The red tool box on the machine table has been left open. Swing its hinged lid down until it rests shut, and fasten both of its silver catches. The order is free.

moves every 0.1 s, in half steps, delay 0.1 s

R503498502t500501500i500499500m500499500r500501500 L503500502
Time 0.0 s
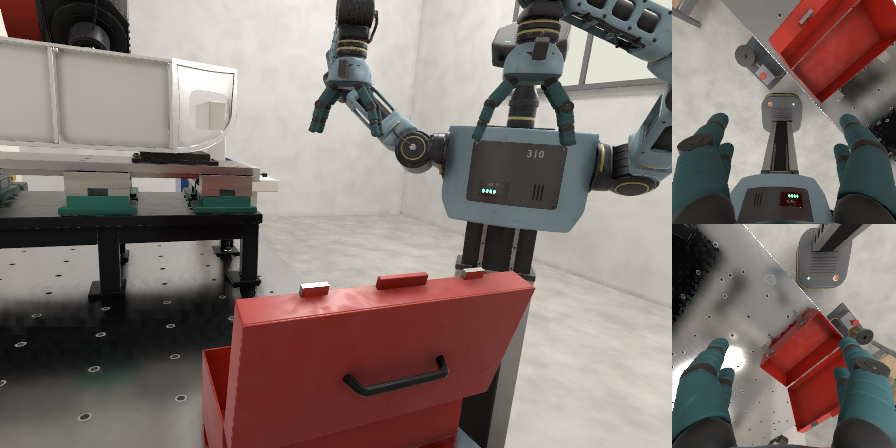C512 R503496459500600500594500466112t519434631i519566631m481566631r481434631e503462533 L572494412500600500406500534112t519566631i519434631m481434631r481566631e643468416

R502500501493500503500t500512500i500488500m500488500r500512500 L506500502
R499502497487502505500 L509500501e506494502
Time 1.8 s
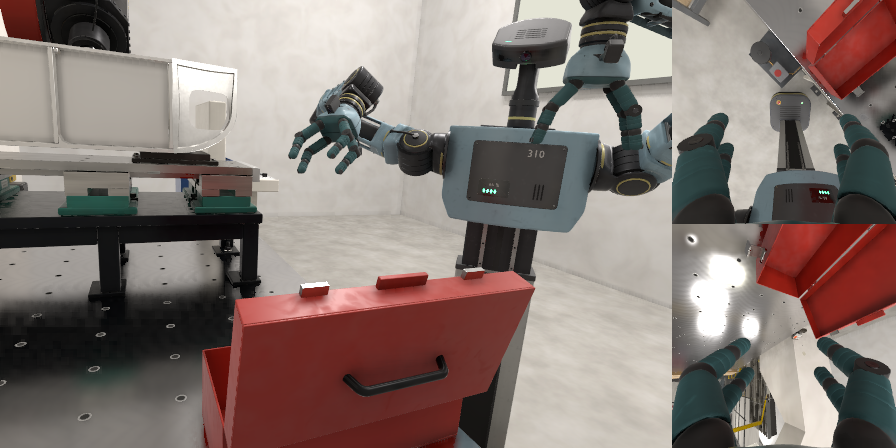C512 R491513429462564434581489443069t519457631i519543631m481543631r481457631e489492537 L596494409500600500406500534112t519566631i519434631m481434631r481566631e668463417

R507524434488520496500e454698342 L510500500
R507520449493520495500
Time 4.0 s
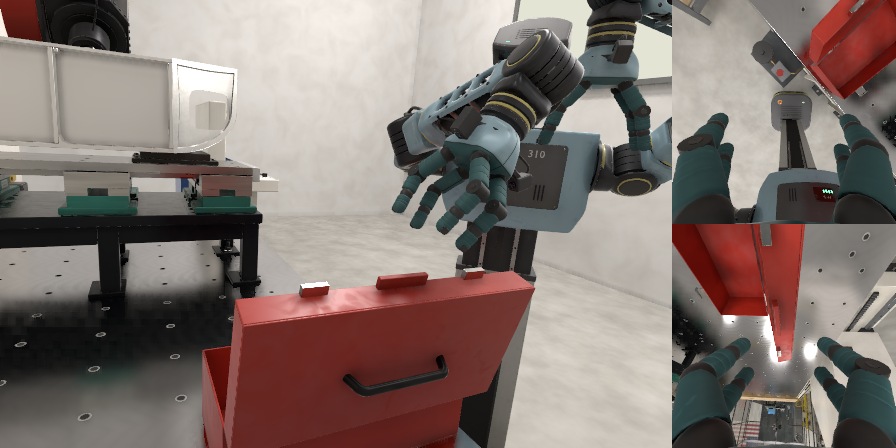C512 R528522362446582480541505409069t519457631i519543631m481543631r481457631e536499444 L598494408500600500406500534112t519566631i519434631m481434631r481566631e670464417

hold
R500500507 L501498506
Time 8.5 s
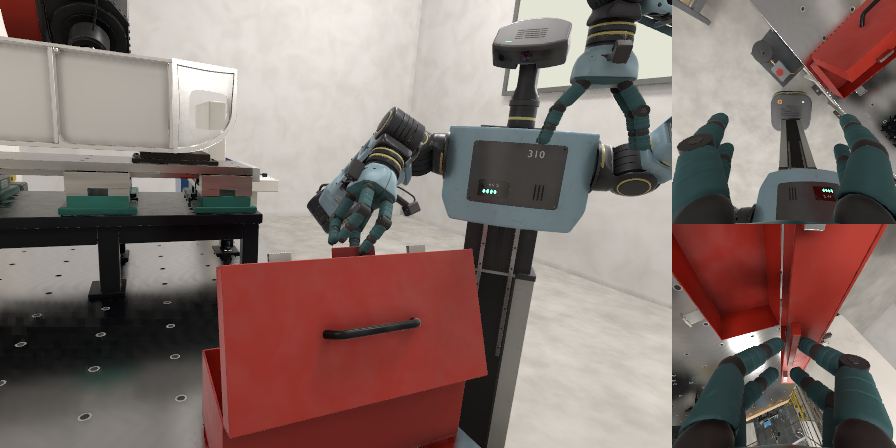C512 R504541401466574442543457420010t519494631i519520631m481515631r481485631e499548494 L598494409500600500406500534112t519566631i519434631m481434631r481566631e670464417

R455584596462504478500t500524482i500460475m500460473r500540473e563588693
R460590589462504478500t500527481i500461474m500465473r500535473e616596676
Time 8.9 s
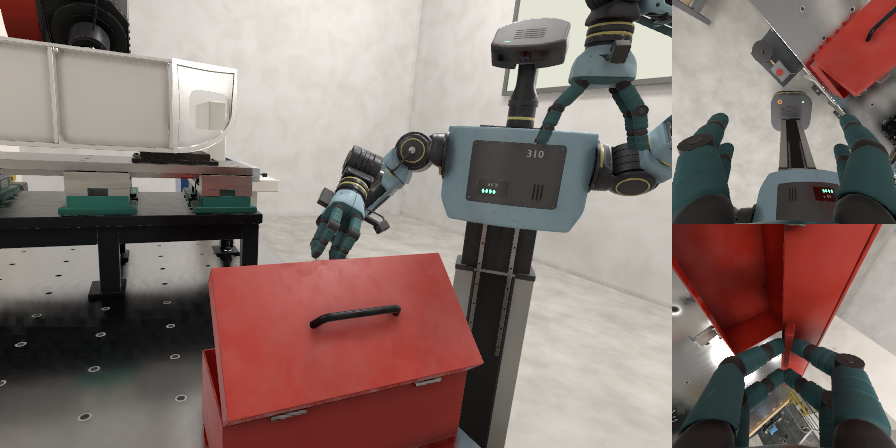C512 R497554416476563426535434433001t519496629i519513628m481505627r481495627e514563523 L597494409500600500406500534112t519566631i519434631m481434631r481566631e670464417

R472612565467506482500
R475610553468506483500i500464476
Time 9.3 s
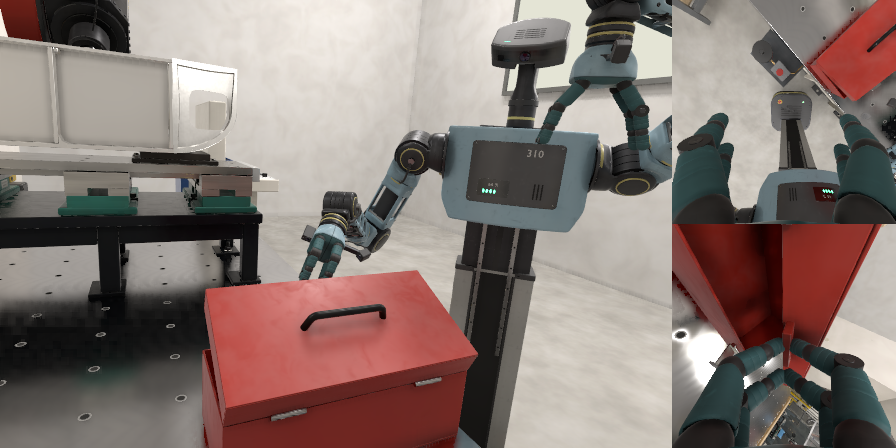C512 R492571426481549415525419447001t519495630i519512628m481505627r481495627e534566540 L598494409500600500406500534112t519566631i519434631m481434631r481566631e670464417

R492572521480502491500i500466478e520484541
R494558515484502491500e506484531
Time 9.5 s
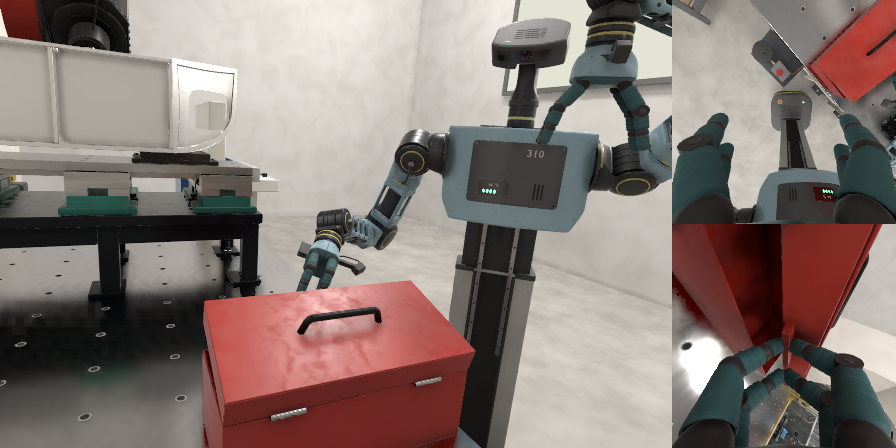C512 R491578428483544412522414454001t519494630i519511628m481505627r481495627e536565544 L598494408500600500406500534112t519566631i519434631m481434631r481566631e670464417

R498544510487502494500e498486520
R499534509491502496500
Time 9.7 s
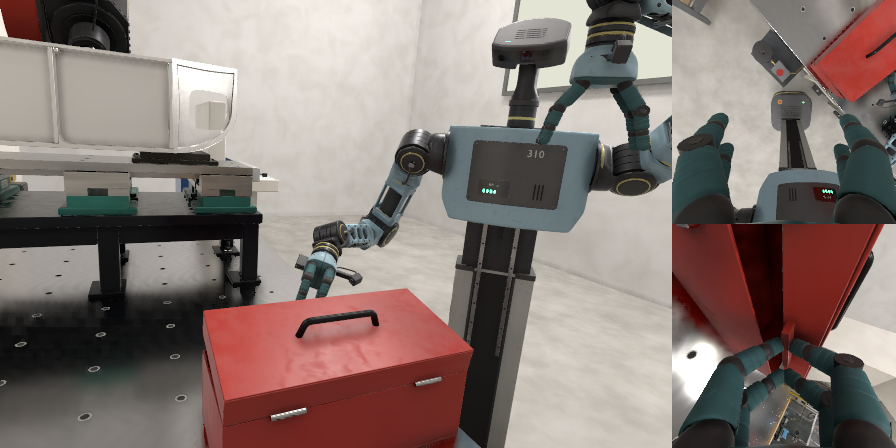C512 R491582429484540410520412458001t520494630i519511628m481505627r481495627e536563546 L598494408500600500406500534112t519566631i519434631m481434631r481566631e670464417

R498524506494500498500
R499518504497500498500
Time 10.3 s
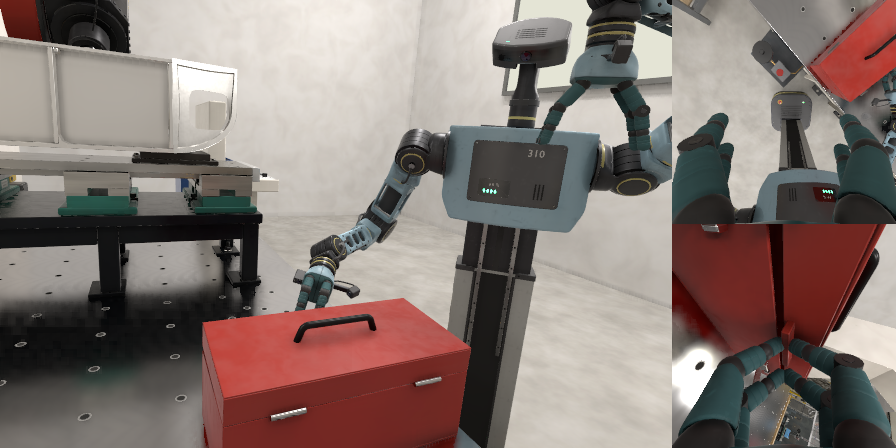C512 R490587429484535408517409462001t520494630i519511628m481505627r481495627e535562548 L598494408500600500406500534112t519566631i519434631m481434631r481566631e670464417

R501508503498500499500i501467479
R501508503498500499500
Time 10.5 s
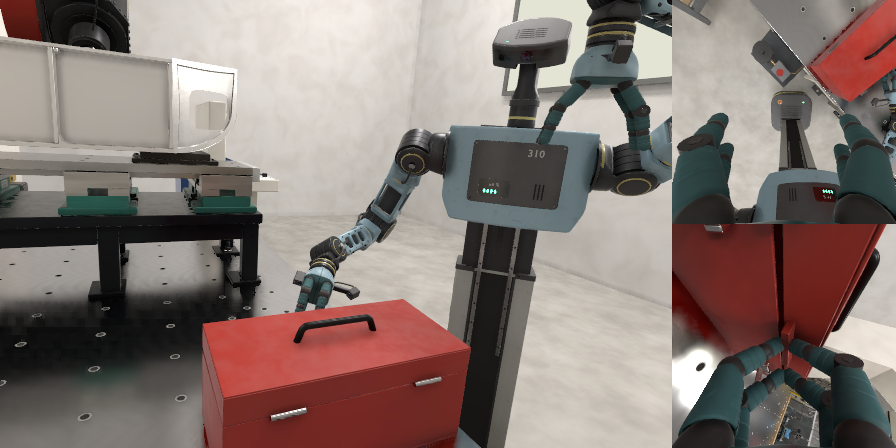C512 R490588429484534407517409463001t520494630i519511628m481505627r481495627e534562548 L598494408500600500406500534112t519566631i519434631m481434631r481566631e670463417

R501506503
hold
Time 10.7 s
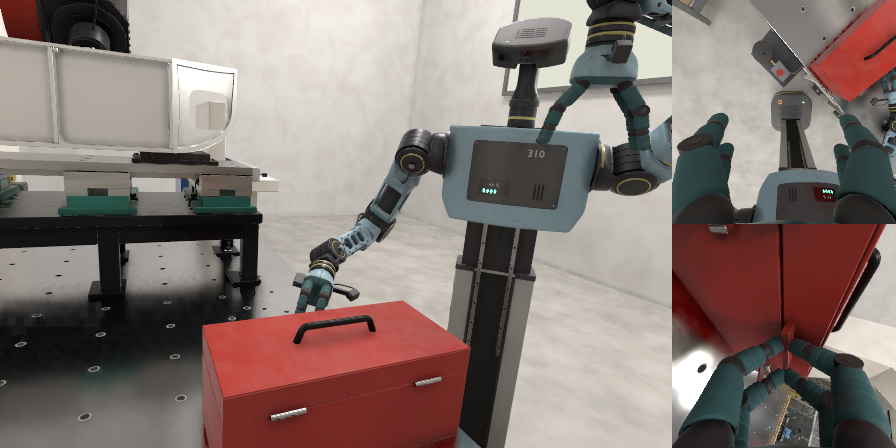C512 R490589429484534407517408464001t520494630i519511628m481505627r481495627e534561548 L598494408500600500406500534112t519566631i519434631m481434631r481566631e670464417

hold
Rt498528480i501467479
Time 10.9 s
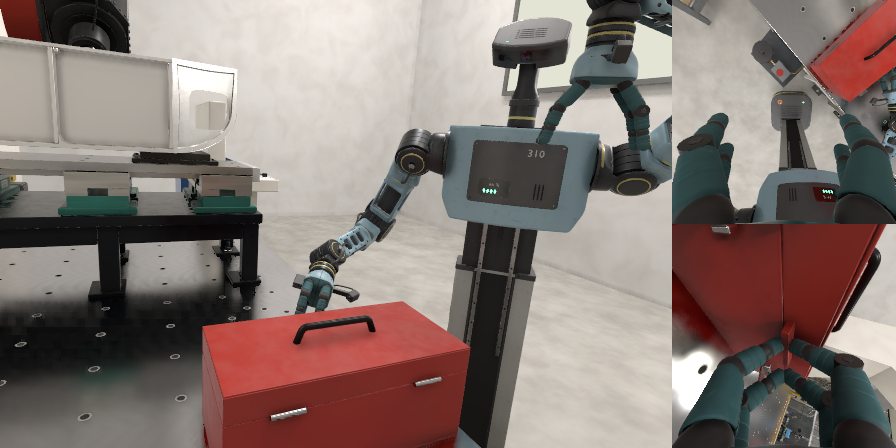C512 R490589429484533407516408464001t519494630i519511628m481505627r481495627e534561548 L598494408500600500406500534112t519566631i519434631m481434631r481566631e670463417

Ri501467479
Ri501467479
R499500504t499522486i501474486m500474482r500526482
R498498510t500508496i500491496m500490495r500510495
R493498517t500499500i500501500m500501500r500499500
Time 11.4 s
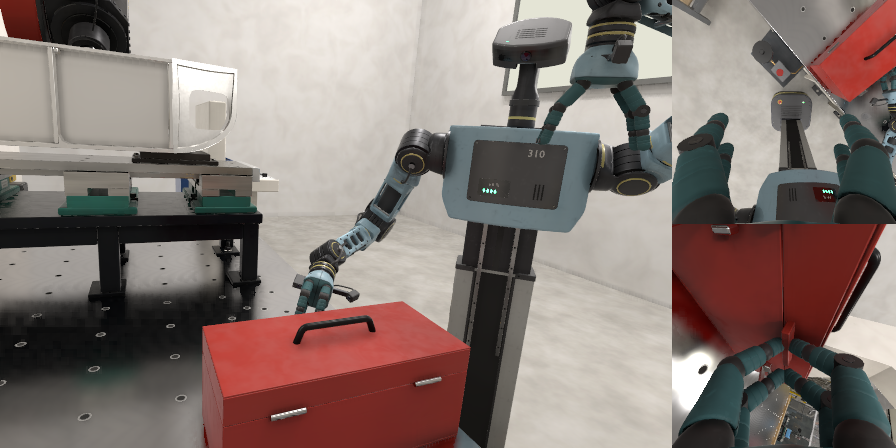C512 R490589430485534407516408464002t519494630i519512628m481505628r481495628e534561548 L598494408500600500406500534112t519566631i519434631m481434631r481566631e670464417

R491498528500500500500t500497500i500503500m500503500r500497500
R490498539499502497500t500495500i500504500m500505500r500495500e491476530
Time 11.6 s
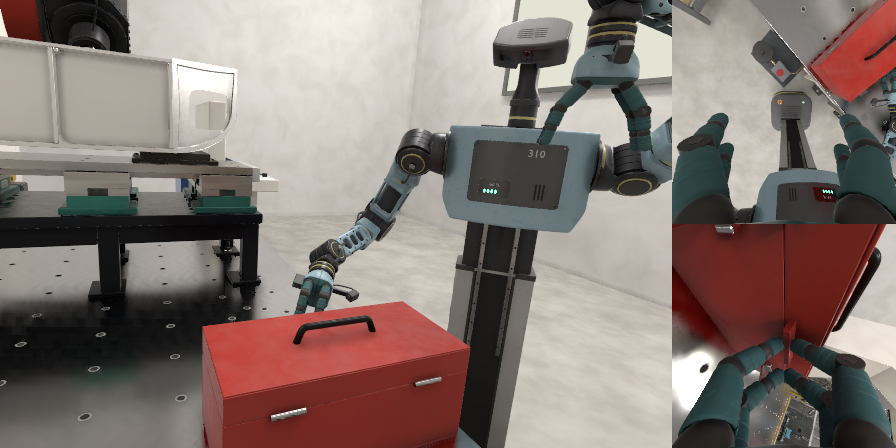C512 R489589431484534407516408464005t519493630i519514628m481507628r481493628e534560550 L598494408500600500406500534112t519566631i519434631m481434631r481566631e670464417

R499500550500504493500t500479501i500519502m500518502r500482502
R509500557499508487500t499469501i500531503m500531503r500469503
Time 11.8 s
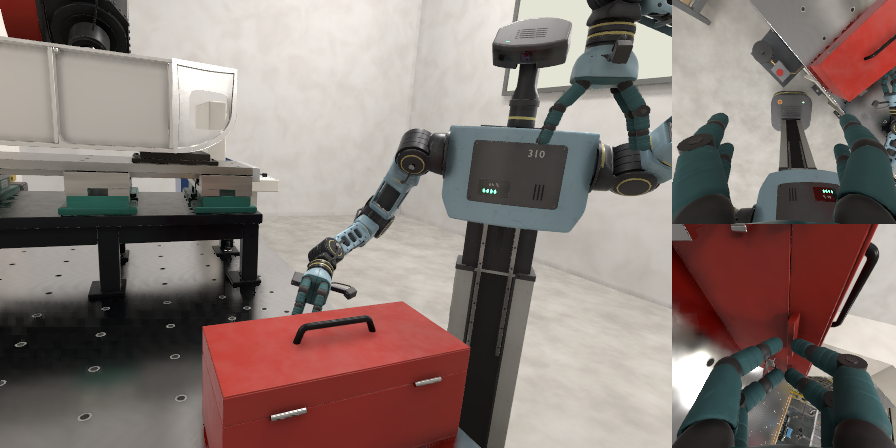C512 R489589435484534407515408464015t519487631i519518629m481511628r481489628e533558553 L597494409500600500406500534112t519566631i519434631m481434631r481566631e670464417

R538506558500510483500t499462501i500540503m500540503r500460503
R564512554500510483500t499461500i500538501m500544502r500456502
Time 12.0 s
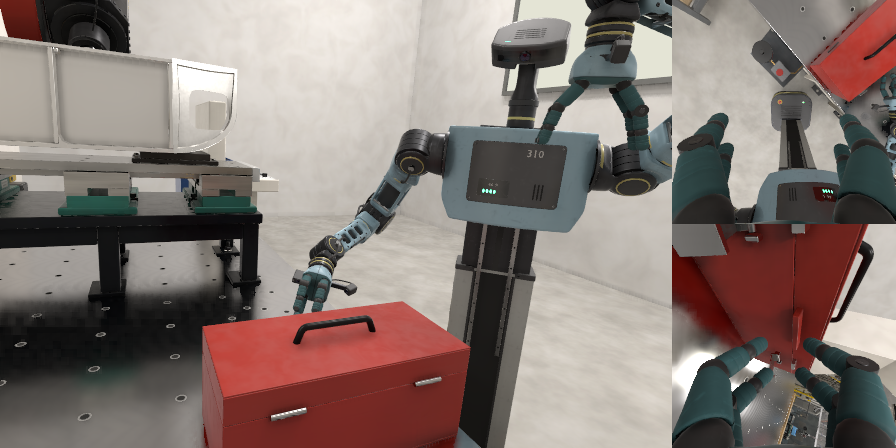C512 R490590440483535408510407464060t519464632i519539632m481532631r481468631e537556556 L597494409500600500406500534112t519566631i519434631m481434631r481566631e670464417

R582516543500508486500t500471499m500533500r500467500
R587514529t500482499m500521499r500479499
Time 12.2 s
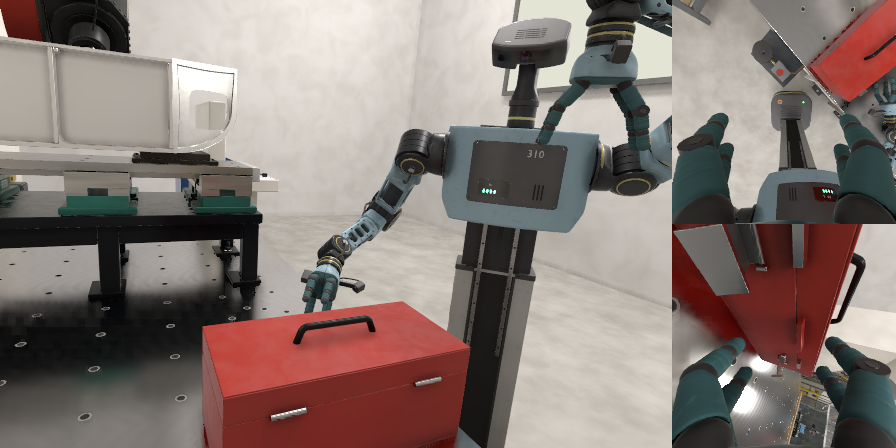C512 R497591444482536408504407463103t519441632i519560632m481557633r481443633e543554560 L598494408500600500406500534112t519566631i519434631m481434631r481566631e670464417

R579502513t500493499m500509498
R565488501r500496499
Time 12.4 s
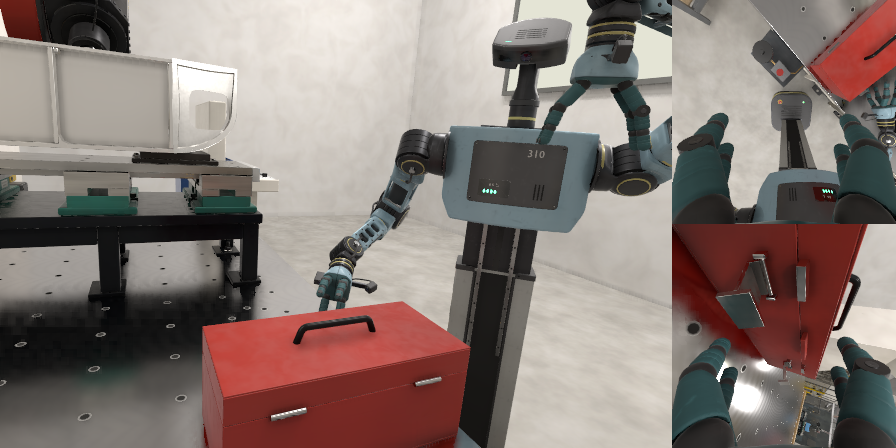C512 R504592445482536408502407463112t519434631i519565631m481565632r481435632e549553561 L598494408500600500406500534112t519566631i519434631m481434631r481566631e670464417

R544470496i500501500
R526454494e534502497
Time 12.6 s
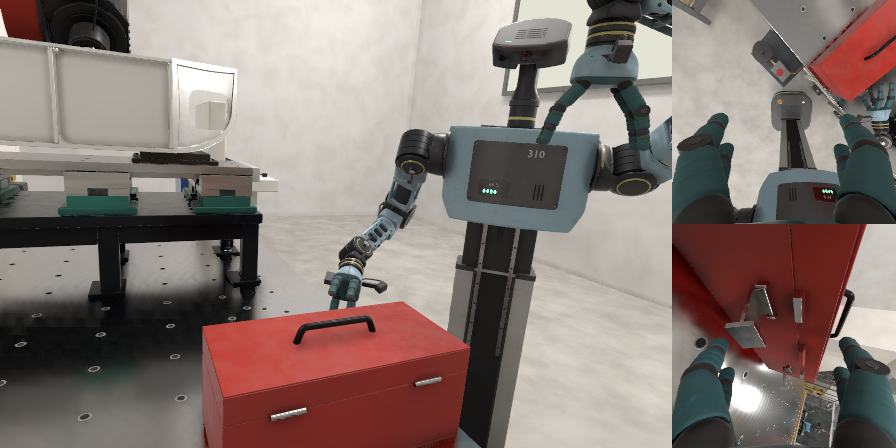C512 R508590445482536408502407463112t519434631i519566631m481565631r481434631e554553561 L598494408500600500406500534112t519566631i519434631m481434631r481566631e669464417

R515444489e528506491
R513444482e530514482
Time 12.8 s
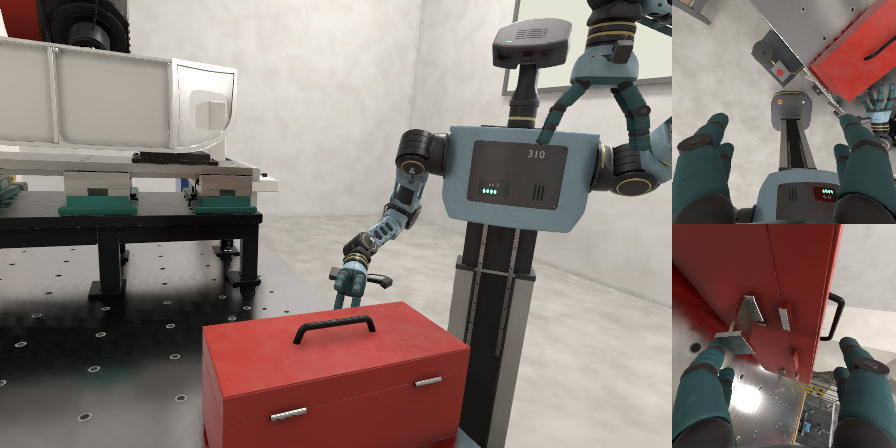C512 R509586444482536408502407463112t518433631i519566631m481566631r481434631e557554560 L598494408500600500406500534112t519566631i519434631m481434631r481566631e669464417

R514450476e532522471
R516460470
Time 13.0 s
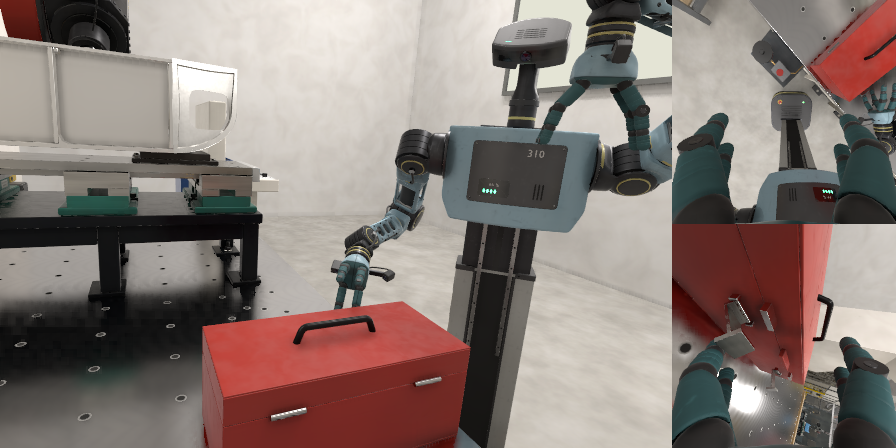C512 R510582443482536408502407463112t518433631i519566631m481566631r481434631e559555558 L598494409500600500406500534112t519566631i519434631m481434631r481566631e669464417

R516470470
R514478473t500502500
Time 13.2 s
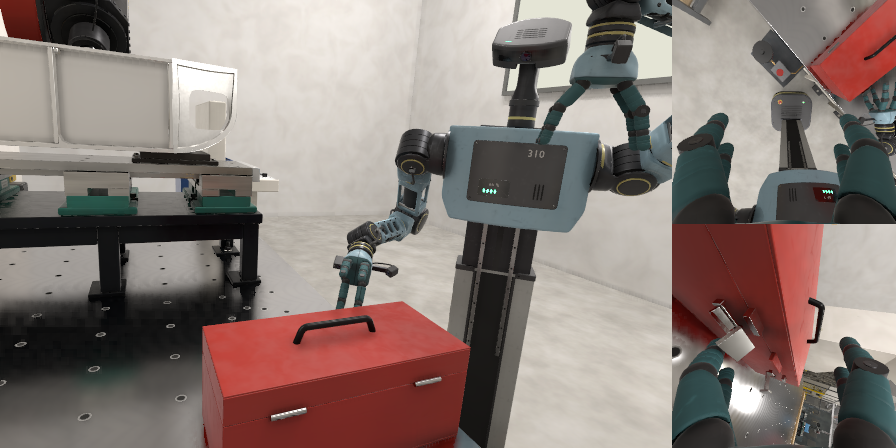C512 R512579440482536408502407463112t518433631i519566631m481566631r481434631e562558555 L598494408500600500406500534112t519566631i519434631m481434631r481566631e670464417

R510486482
hold
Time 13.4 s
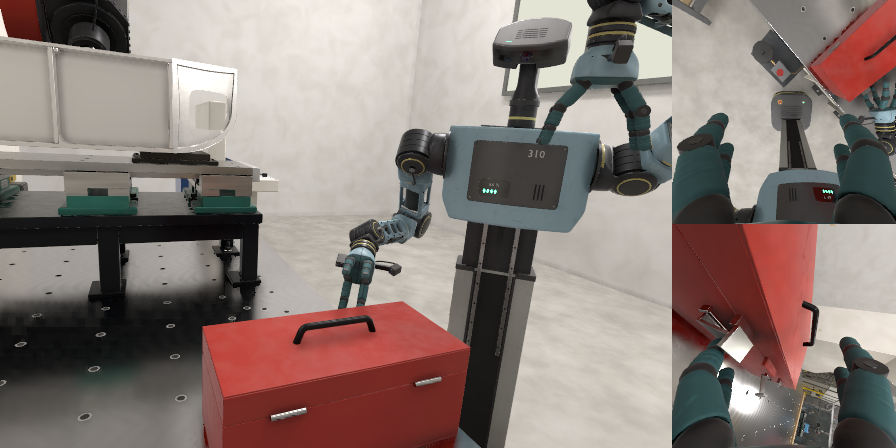C512 R512578438482536408502407463112t518434631i519566631m481566631r481434631e563559553 L598494408500600500406500534112t519566631i519434631m481434631r481566631e670464417

hold
Rt500500501
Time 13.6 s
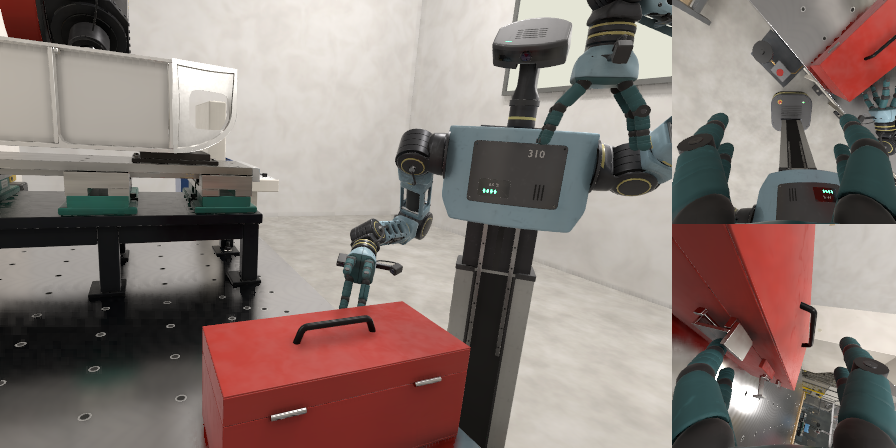C512 R513577438482536408502407463112t518434631i519566631m481566631r481434631e563559553 L598494408500600500406500534112t519566631i519434631m481434631r481566631e670464417

hold
Rt501501501
hold
R501500503
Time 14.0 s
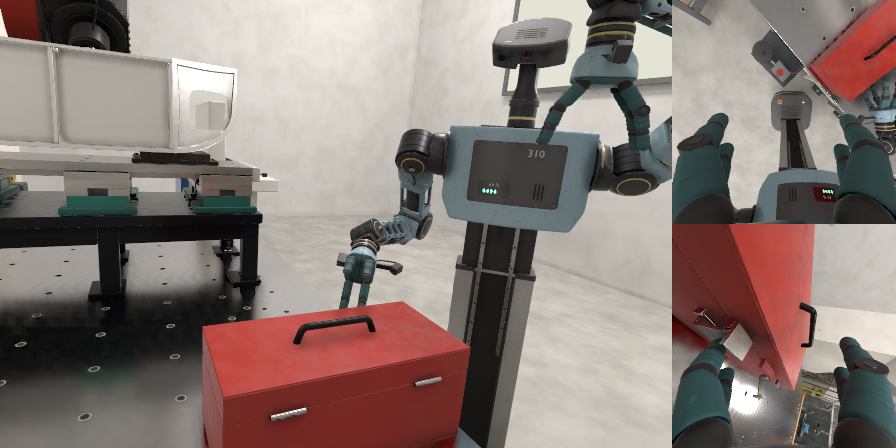C512 R513577438482536408502407463112t518434631i519566631m481566631r481434631e563559553 L598494408500600500406500534112t519566631i519434631m481434631r481566631e670464417

R490504510
R477510518
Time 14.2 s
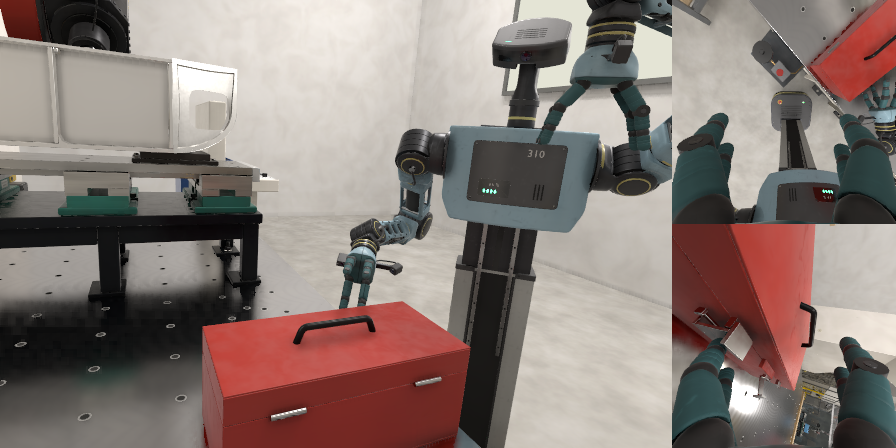C512 R512578438482536408502407463112t519434631i519566631m481566631r481434631e563559553 L598494408500600500406500534112t519566631i519434631m481434631r481566631e670464417

R459516520500502500500
R440522517501506498500e457502506
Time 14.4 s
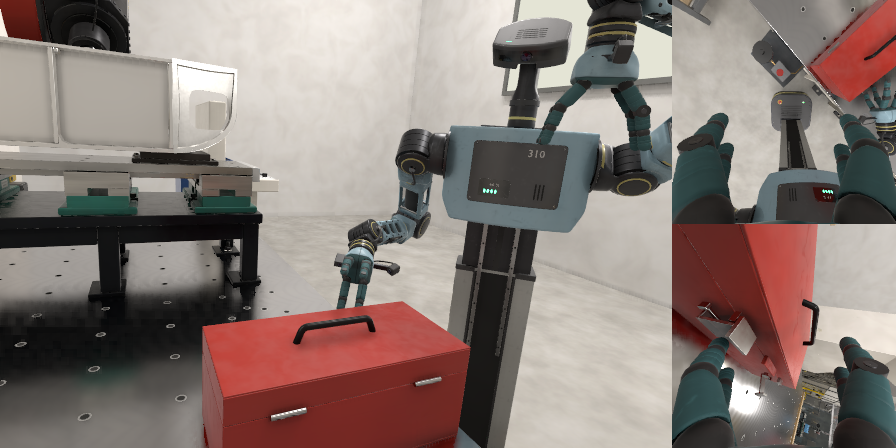C512 R510579439482536408502407463112t519435631i519566631m481566631r481434631e560558555 L598494408500600500406500534112t519566631i519434631m481434631r481566631e670464417

R423526505502508497500t499499500
R412530490502510497500
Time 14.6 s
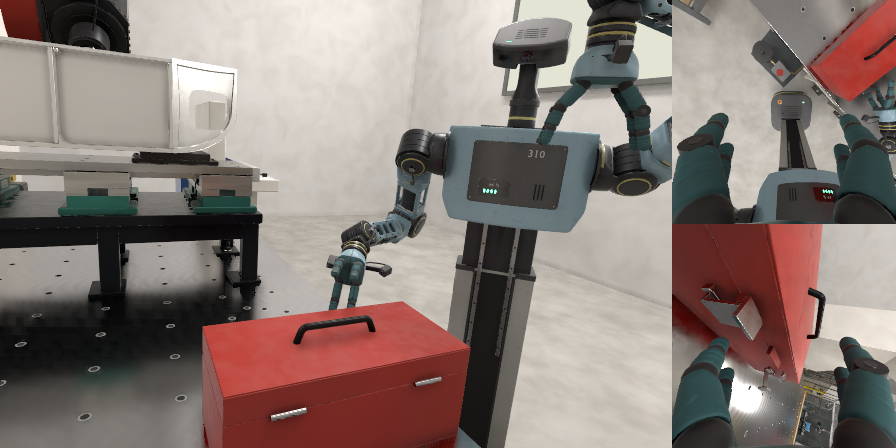C512 R504581440481537409501407463112t519434631i519566631m481566631r481434631e556559554 L598494408500600500406500534112t519566631i519434631m481434631r481566631e670464417

R404532477504512498500
R400534469505514496500e443538441
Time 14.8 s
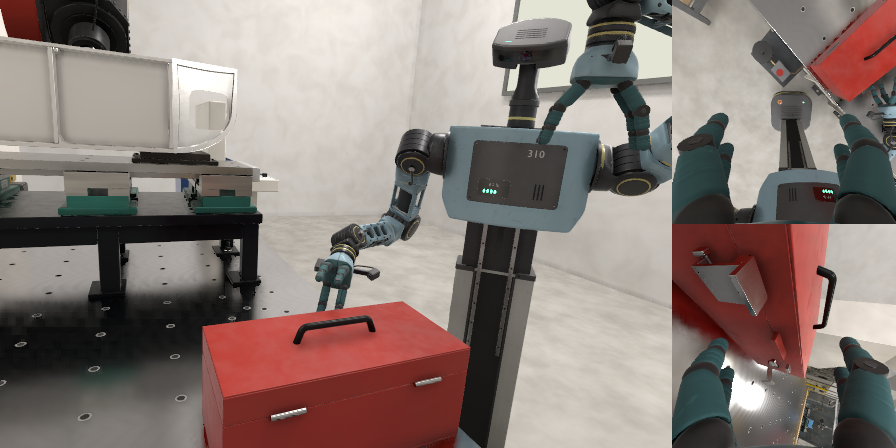C512 R496584439479537410499408462112t518434631i519566631m481566631r481434631e552562551 L598494408500600500406500534112t519566631i519434631m481434631r481566631e670464417

R394534463505514496500e436536434
R389534460505512496500
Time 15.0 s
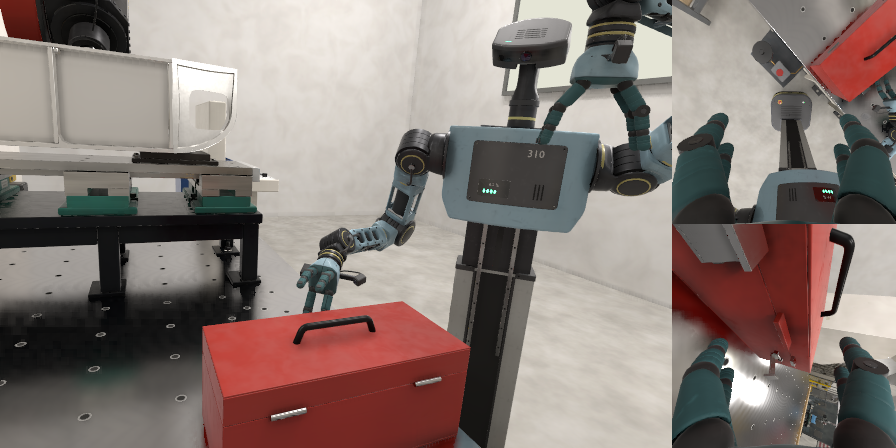C512 R487587436476539411496408461112t518433631i519566631m481566631r481434631e546565546 L598494408500600500406500534112t519566631i519434631m481434631r481566631e670464417

R388530454504510498500
R391524451
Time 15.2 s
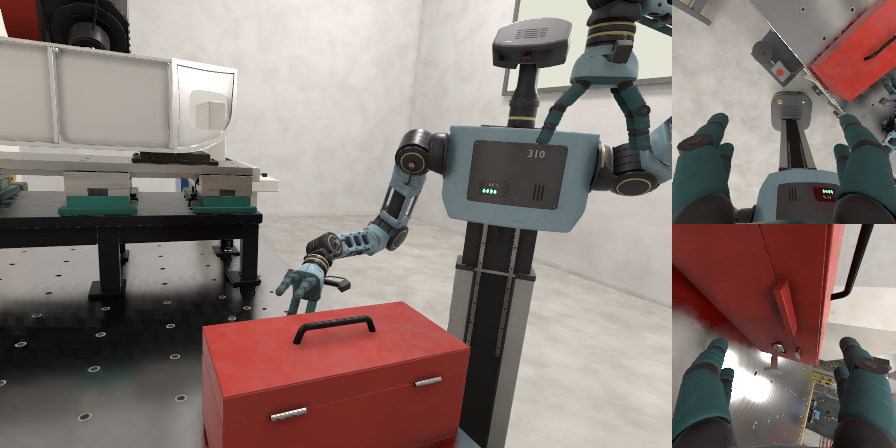C512 R478590432474540412495409460112t518433631i519566631m481566631r481434631e540567540 L598494408500600500406500534112t519566631i519434631m481434631r481566631e670464417

R399518452
R408512453
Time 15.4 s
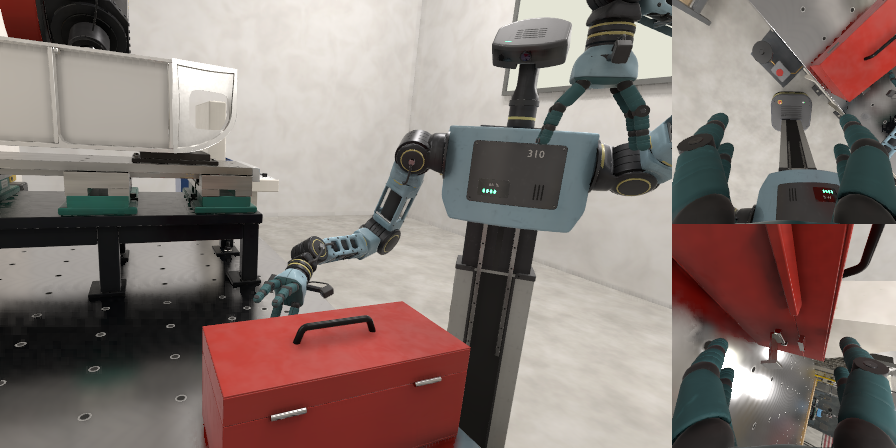C512 R469592428474540412494409460112t518433631i519566631m481566631r481434631e533568535 L598494408500600500406500534112t519566631i519434631m481434631r481566631e670464417

R422502458
R437488464
